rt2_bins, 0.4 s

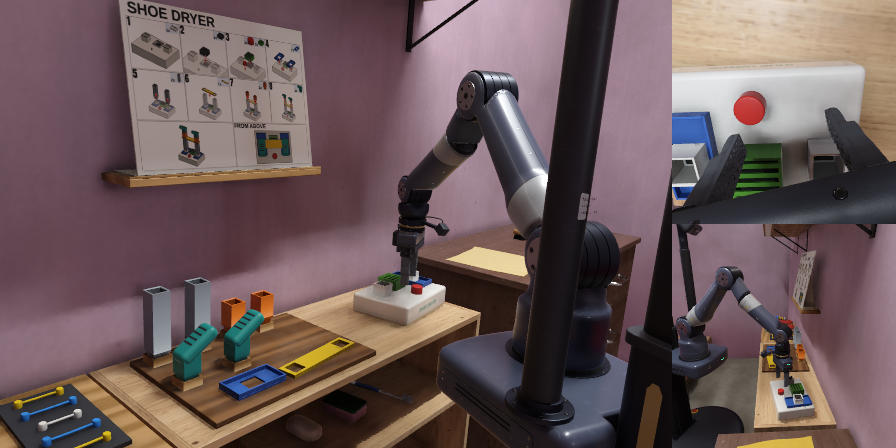R 581 -26 827, 1 -1 -100, -72 70 -1, 72. Base. Camera -557 691 1227, 89 -40 -20, -40 -92 5

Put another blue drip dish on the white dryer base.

0 88 193 130 128 129 173 88 128 128 128
